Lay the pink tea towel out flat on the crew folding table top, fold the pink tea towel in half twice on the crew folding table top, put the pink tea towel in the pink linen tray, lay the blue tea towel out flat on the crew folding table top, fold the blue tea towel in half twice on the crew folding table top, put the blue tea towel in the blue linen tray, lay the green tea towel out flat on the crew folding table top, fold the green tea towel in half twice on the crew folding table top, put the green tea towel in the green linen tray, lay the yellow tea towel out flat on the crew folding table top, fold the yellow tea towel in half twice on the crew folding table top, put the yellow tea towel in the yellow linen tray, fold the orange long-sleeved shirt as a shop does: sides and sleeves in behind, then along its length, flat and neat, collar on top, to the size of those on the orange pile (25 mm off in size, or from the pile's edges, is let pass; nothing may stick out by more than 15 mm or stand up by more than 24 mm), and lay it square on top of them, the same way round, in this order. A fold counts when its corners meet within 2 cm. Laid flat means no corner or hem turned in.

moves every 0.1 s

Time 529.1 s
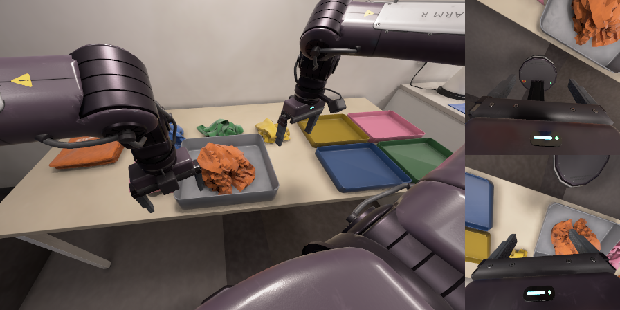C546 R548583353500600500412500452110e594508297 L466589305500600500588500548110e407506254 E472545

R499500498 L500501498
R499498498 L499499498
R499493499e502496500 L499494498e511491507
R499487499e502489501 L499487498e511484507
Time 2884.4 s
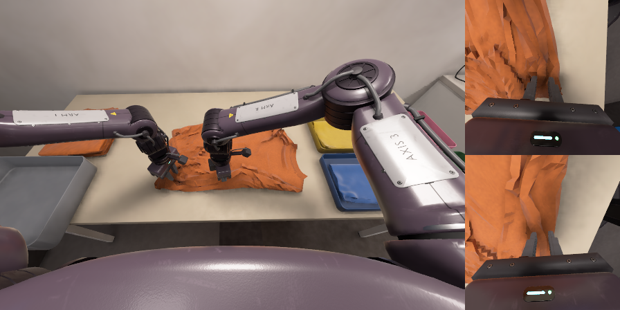C555 R490649331500600500524500403023e549543314 L439649332500600500463500407022e388542291 E500555

R497504499500484500500 L502505497
R497506499500485500500 L501507497
R498507499500488500500 L500508497e505506505
R498509499500493500500e502499500 L500509498e504509504
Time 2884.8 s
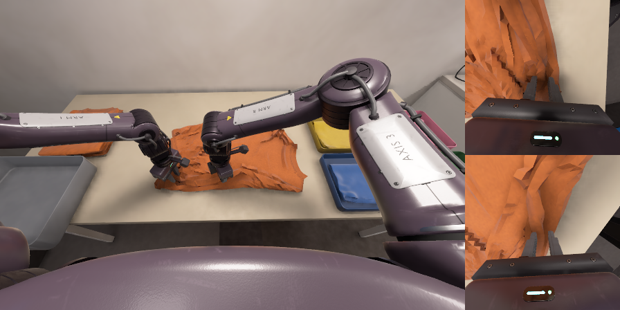C555 R489650330500600500544500410023e547542313 L440651331500600500463500407022e388543292 E500555

R498510499500497500500 L499509499e505509505
R498510500 L499510500
R499510499 L500510499
R499506500 L500507499
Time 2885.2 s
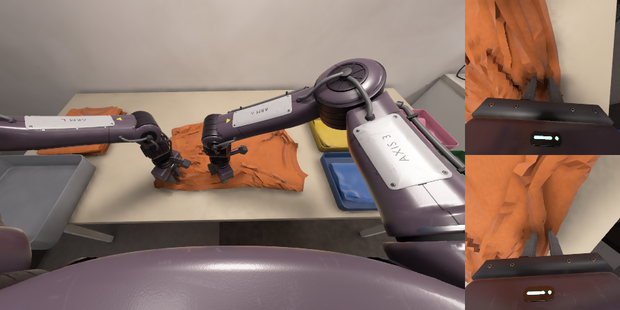C555 R488653330500600500547500412023e546543313 L441653331500600500463500407022e389546292 E500555

R499505499 L499505499
R499503499
hold
hold
R499501499500499499495 L499501499500500500496
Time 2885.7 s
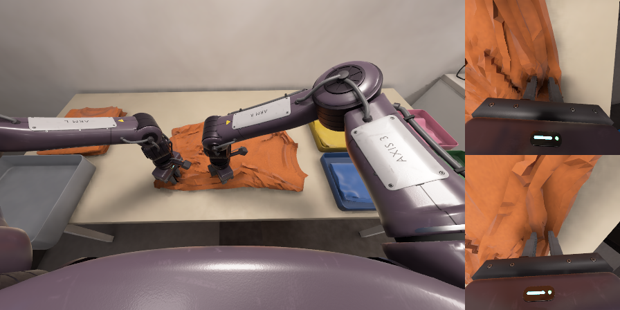C555 R489654330500600500547500412023e546544313 L441654331500600500463500407022e389546292 E500555

hold
hold
hold
hold
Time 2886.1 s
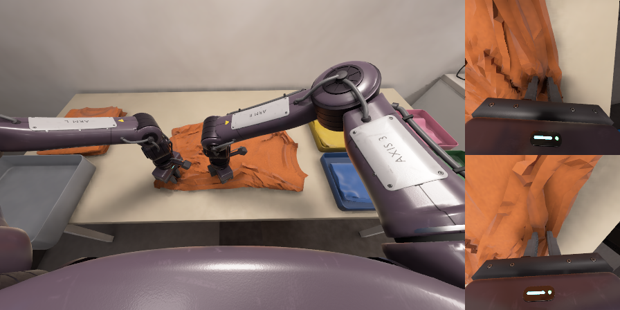C555 R488654330501600500547500412018e545544313 L441654331500600500463500407018e389546293 E500555

hold
R499501500500500500497 L499501500501500500497
hold
R499501500
hold
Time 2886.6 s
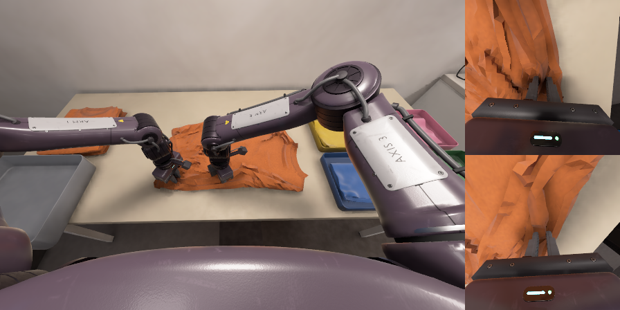C555 R488654331500600500547500412015e545544313 L441654331500600501463501407015e389546292 E500555

R499501500500500500497 L499501499500500499497
L499501500
hold
hold
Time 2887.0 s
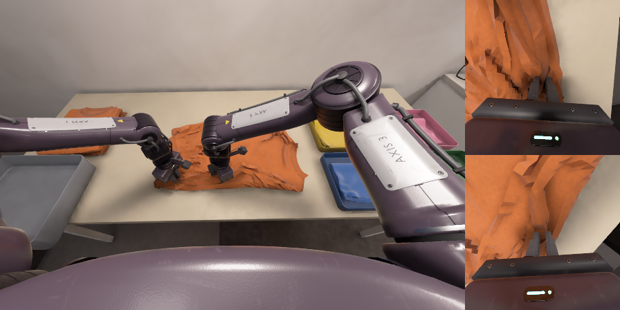C555 R488654331500600500547500412012e545544313 L441655331501600501463501407012e389546292 E500555

R499501500501500500497 L499501499500500500497
R499501500501500500507
hold
hold
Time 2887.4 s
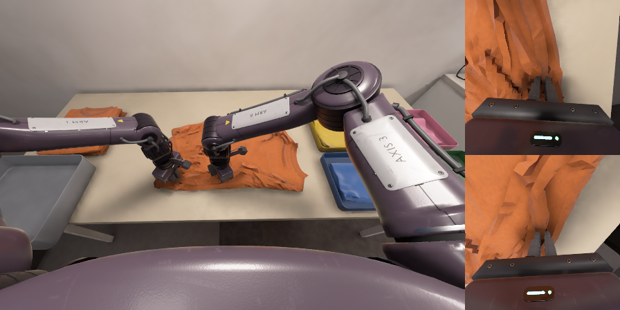C555 R488654331500600501547501412009e545544313 L441655331501600501463501407009e389546292 E500555

R499500499500500500497 L499501500500500500497
hold
R498501500 L499501500500500500505
R498501500500500500507
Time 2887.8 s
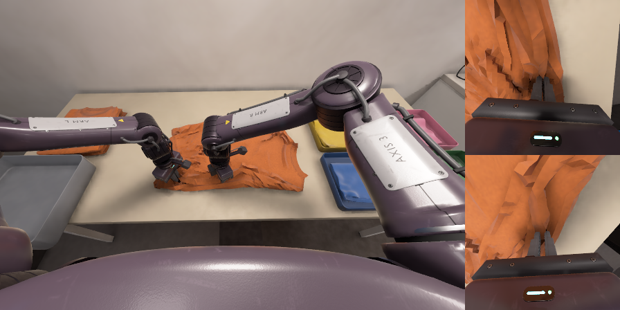C555 R488654331500600501547501412008e545544313 L441655331500600500463501407003e389546293 E500555

hold
hold
hold
hold
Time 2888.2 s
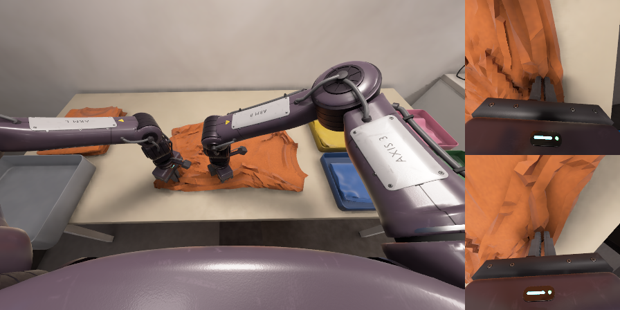C555 R488654331500600501547501412006e545544313 L441655331500600500463501407005e389546293 E500555

R499501499500500499497 L499501499500500500497
hold
R499501500
L499500500500500500507
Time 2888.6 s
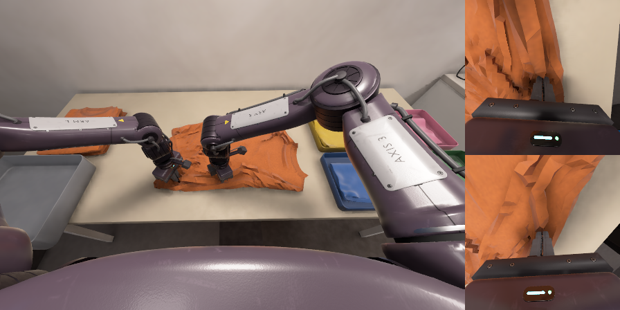C555 R488654331500600500547500412002e545544313 L441655331500600500463500407002e389546293 E500555

R499501499500500500504
hold
hold
R499501500500500500495 L499501499500500500495
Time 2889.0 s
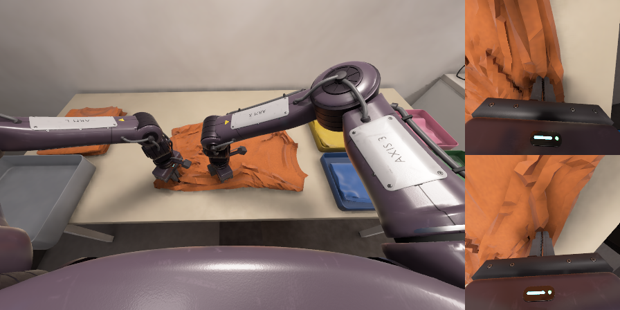C555 R488654331500600500547500412003e545544313 L441654332500600500463500407003e389546293 E500555

hold
hold
R499500499
hold
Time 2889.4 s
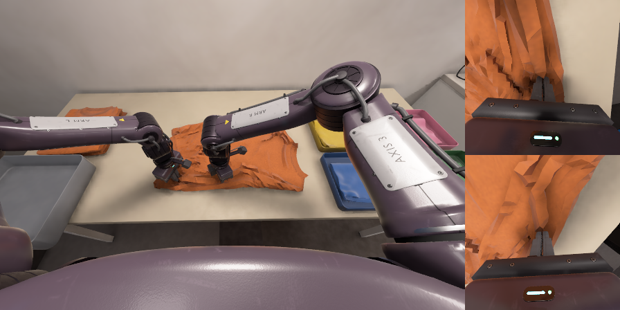C555 R488654331500600500547500412002e545544313 L441654332500600500463500407002e389546293 E500555

hold
R499501500 L499501500
hold
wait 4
R499499500500502500500 L499499500
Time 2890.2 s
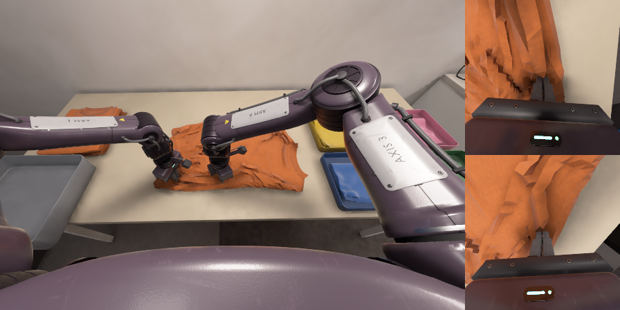C555 R488654331500600500547500412002e545544313 L441654332500600500463500407002e389546293 E500555

R499497501500503500500 L499496500501498500500
R500493502500504500500 L499492502500496500500
R500490503500507500500 L498489503500495500500
R500488504500509500500 L498487505500494499500
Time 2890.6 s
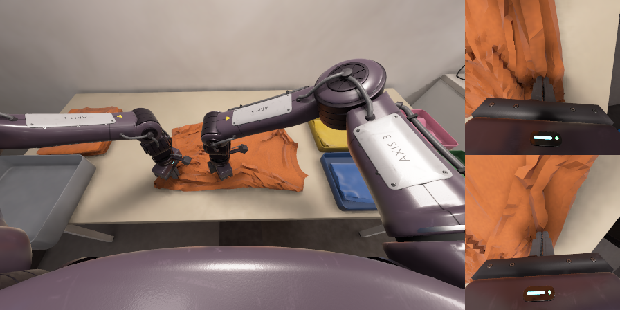C555 R488652332500600500543500410002e547543313 L441652333500600500467500406002e389545292 E500555

R500487506500510500500 L497487506499492500500
R500489508499511501500 L497488509498491500500
R500492510498512503500 L498490511496490500500
R500494512497512504500 L498493512495490501500
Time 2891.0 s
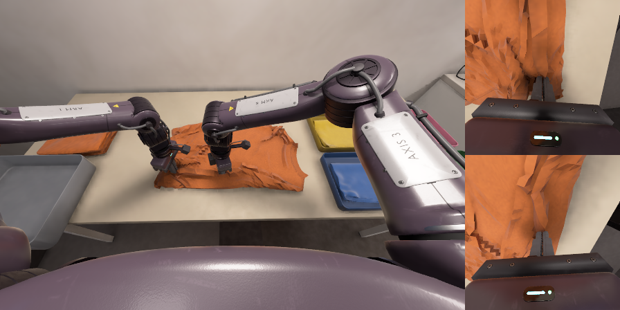C555 R489646336497600499525499403002e550542314 L440645337501600497481497402002e390543293 E500555

R500495513497512504500 L499495512495490501500
R500499512496512504500 L499499512493490501500
R499504511495511503500 L498504513492491501500
R499507511494510503500 L499507513491492501500
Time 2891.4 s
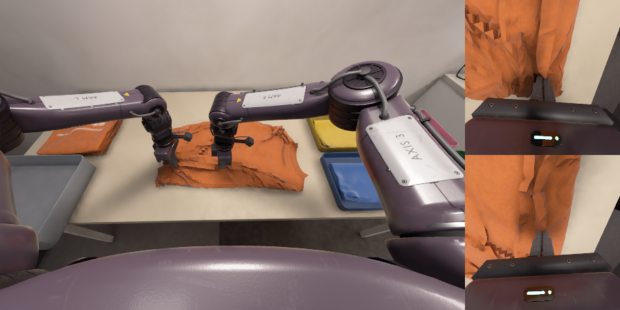C555 R489645341491599493508494401002e552544314 L440644343500599487495487401002e397544299 E500555

R499508511494509503500 L499508512490492501500
R499511510495508503500 L499511509491493502500
R499513508495506502500 L499513507492494502500
R499514507495505502500 L499514505493495501500
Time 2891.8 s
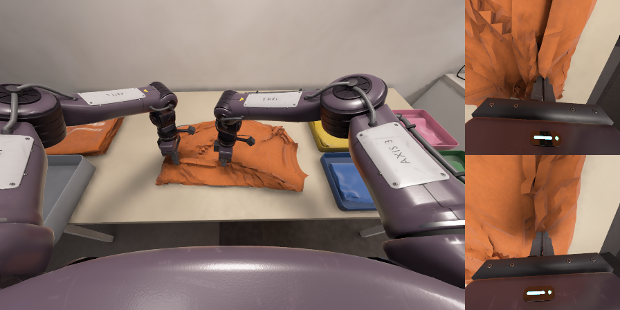C555 R489649346486598486497485401002e550550314 L440649347500596473506473404002e409549306 E500555

R499512506496504502500 L499513504495496501500e532507513
R499510504497502501500 L498510502496497501500e528502510
R499506502498501500500 L499506501e520501507
R499504500 Le512500504
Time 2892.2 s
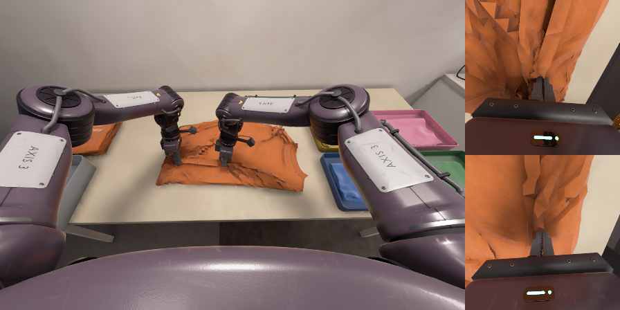C555 R489654348483597481494480402002e547554313 L440653349500594467511467406002e418552310 E500555

L498501499500500500500
hold
L499501499
hold
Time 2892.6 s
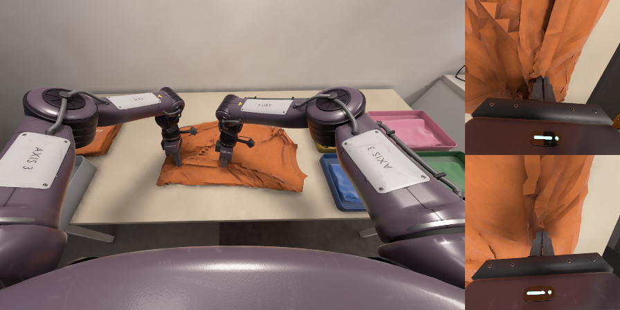C555 R489655348483597481493480402002e547555313 L440655349500594467511467406002e418553310 E500555

hold
hold
R499501498501500499500 L498502498502500500500
R499503496502499499500 L498504496504501500500
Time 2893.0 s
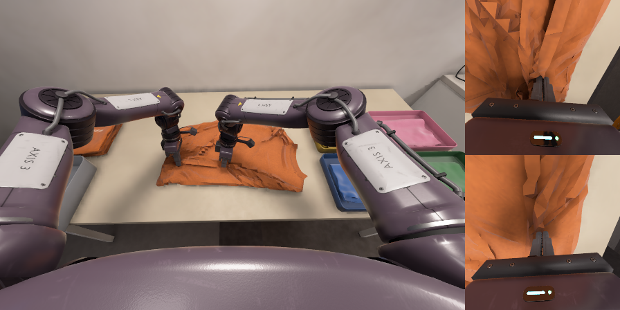C555 R489655348484597482493480402002e547555313 L440655349500595468511468406002e417553309 E500555

R498503495503499499500 L498504494506502499500
R498504495503499499500 L499504494507502499500
R499504495503499498500 L500504495507501499500
L500503496505501499500
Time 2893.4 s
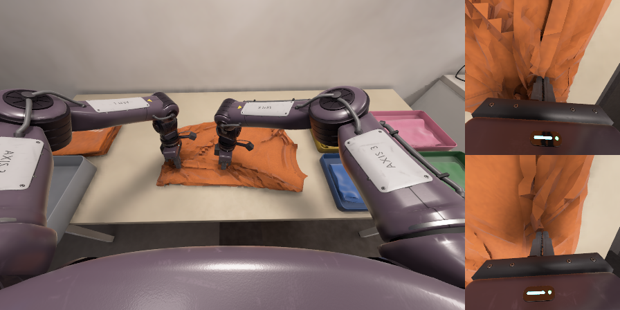C555 R489657346486598486495485401002e548554313 L440656347500597477508477403002e408551306 E500555

R499502498 L499502497503500500500
hold
hold
hold
R499501499501500500520 L499501499500500500520
